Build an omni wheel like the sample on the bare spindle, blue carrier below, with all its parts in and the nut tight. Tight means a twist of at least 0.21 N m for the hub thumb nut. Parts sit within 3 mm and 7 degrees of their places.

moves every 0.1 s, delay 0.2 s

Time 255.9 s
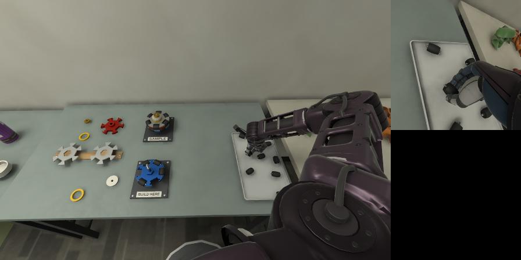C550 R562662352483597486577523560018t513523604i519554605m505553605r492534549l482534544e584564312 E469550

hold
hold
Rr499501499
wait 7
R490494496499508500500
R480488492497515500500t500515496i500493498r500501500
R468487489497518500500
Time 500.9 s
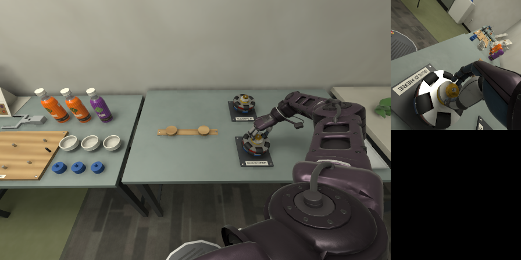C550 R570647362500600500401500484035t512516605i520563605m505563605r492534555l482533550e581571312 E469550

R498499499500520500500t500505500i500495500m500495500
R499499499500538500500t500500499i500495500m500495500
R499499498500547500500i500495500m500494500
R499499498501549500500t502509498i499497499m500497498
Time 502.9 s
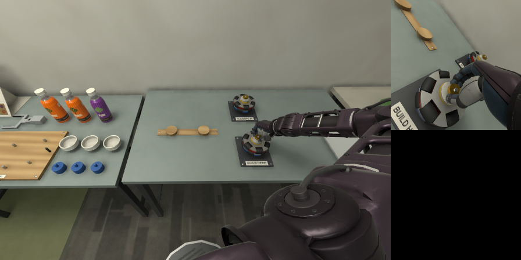C550 R569648361500600500468500595021t513523604i520555605m505558605r492534548l482533544e597556297 E469550

R502499499501538499500
R502499499500545499500
R502499498500550499500
R502499498500548499500
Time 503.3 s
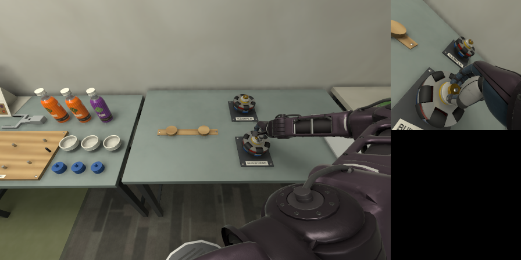C550 R569648361499600500512500599021t512523604i520555605m505558605r491535547l482534543e596558298 E469550

R502499497499534499500
R502499496499515498500
hold
hold
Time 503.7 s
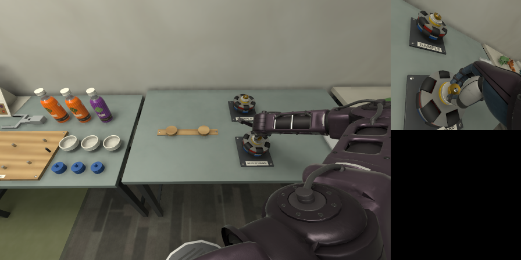C550 R569648362499600500568500574021t512523604i520555605m505558605r491535547l482534543e592563303 E469550

R502499496499516499500
R502499496499529499500
R502499496499522499500
R501499495499509499500
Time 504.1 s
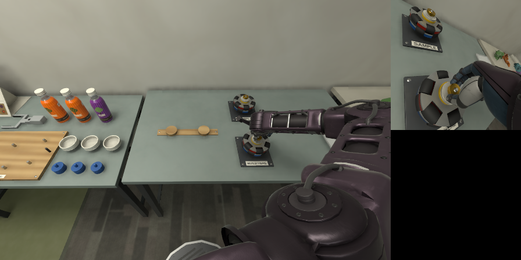C550 R569648362500600500576500565021t512523604i520555605m505558605r491535547l482534543e590565305 E469550

hold
hold
Rt501520494i499490497m500486495r500501500
Rt500507498i500496499m500495498
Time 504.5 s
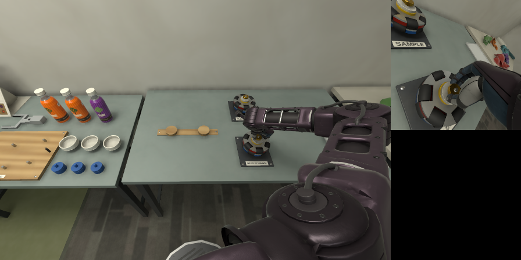C550 R569648362500600500587500549021t512523604i520555605m505558605r491535547l482534543e588567306 E469550

Rt500499500i500501500m500501500r500499500
Rt500497500i499503500m500503500r500499500
Rt499495500i499504500m500504500
Rt500487500i500511500m500511500r500500502l500500502
Rt500490500i499512500m500508500r500499505l500499503
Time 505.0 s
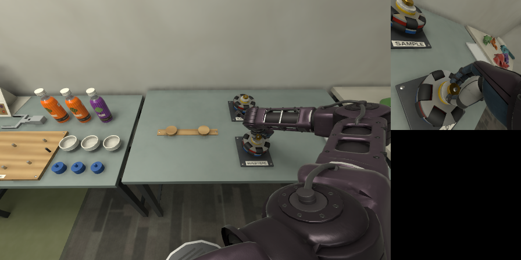C550 R569648362500600500587500549025t513522604i521558605m505561606r491535548l482534543e588567307 E469550

R500500499500500500500i499508500m500504500l500499505
Rt500498500i499501500
Ri500498500r500500502
Rr500500502l500500501
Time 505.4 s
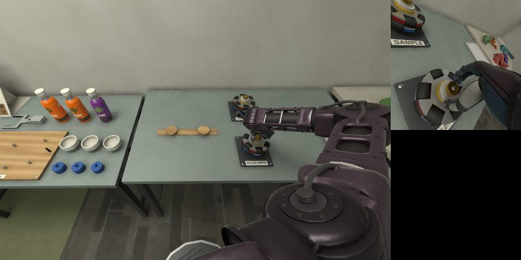C550 R570648362500600500587500549046t512511604i520570605m505569606r491534551l482533546e588567307 E469550

R500499501l500500501
R501499501500497500500r500500502
R501499501500480500500m500499499l501500501
R500499500500461500500
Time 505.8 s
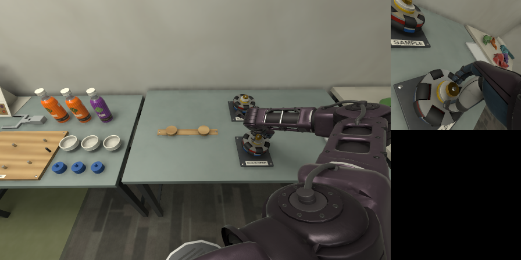C550 R570648362500600500587500549045t512510604i520568605m505568606r491534554l481533549e588567307 E469550

R500499499500451500500
R500499498500449500500t500501500l500500501
R499499499500449500500
R500499499500452500500
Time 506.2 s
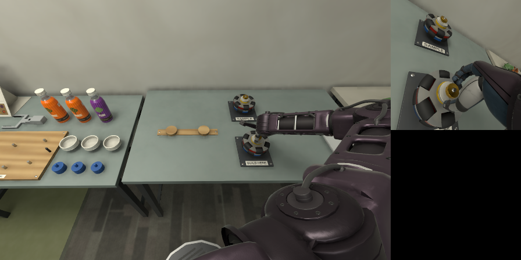C550 R570648362501600499548500588045t512510604i520568605m505567605r491534555l482533549e593562302 E469550

R500499499501465501500
R500499499501479501500
R499499500500485500500
R499499500500487500500
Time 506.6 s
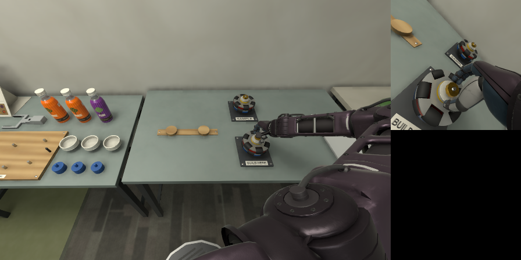C550 R570648362500600500489500599044t512511604i520568605m505567605r491534555l482533550e597556297 E469550

R499500499500487500500
R499500499500487500500
R499500499500488500500
R499500499500488500500
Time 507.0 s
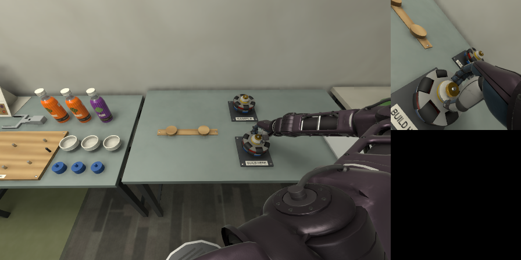C550 R570648362501600500472500596044t512511604i520568605m505567605r491534555l482533550e597556297 E469550

R499499499500489500500
R499499499500490500500
R499500499500491500500
R498500499500490500500
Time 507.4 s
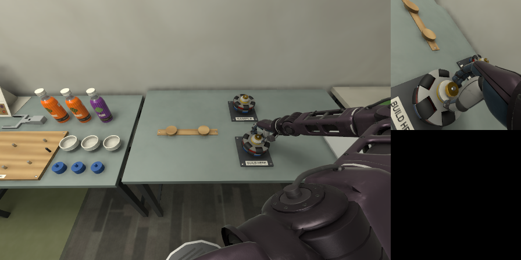C550 R570648362501600500457500590044t512511604i520568605m505567605r491534555l482533550e597556298 E469550

R497499499500490500500
R497499499500491500500
R498499500500491500500
R498499500500491500500
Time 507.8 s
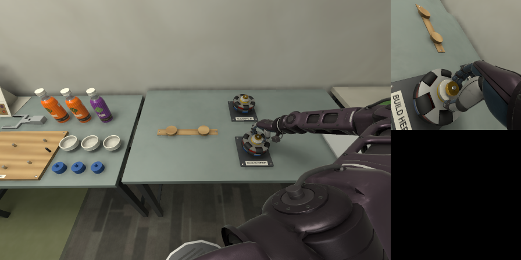C550 R570648362501600500445500584044t512511604i520568605m505567605r491534555l482533550e597557298 E469550

R498498500500491500500
R498499500500491500500
R499499500500487500500
R499499500500473500500
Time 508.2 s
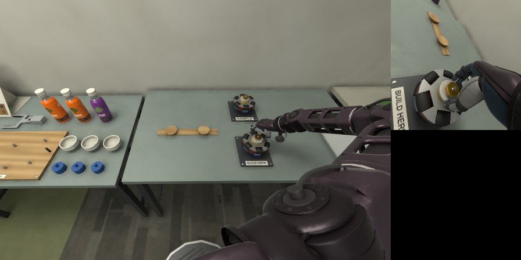C550 R570648362500600500433500574044t512511604i520568605m505567605r491534555l482533550e596558299 E469550

R499499500500463500500
R499500500500473500500
R499500499
hold
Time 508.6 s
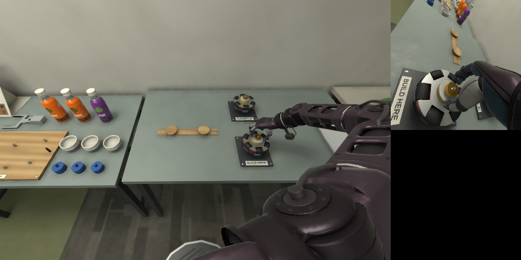C550 R570648362500600501411500545044t512511604i520568605m505567605r491534555l482533550e594562301 E469550

hold
R498499498500500500500t500505500i500495500m500496500
R497498498
Rt500505500i500495500m500496500
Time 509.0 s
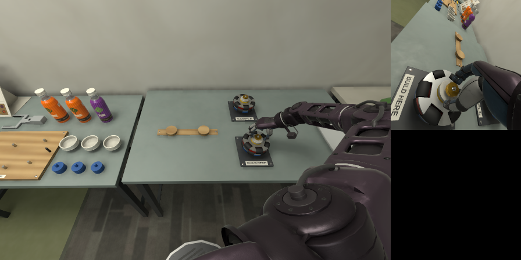C550 R570648362500600501409500542044t512511604i520568605m505567605r491534555l482533550e593564302 E469550

R498499499t500504500i500495500m500496500
Rt500504500i500495500m500496500
R499500499500503500500t500504500i500494500m500496500
R499500500500516500500t500504500i500494500m500496500
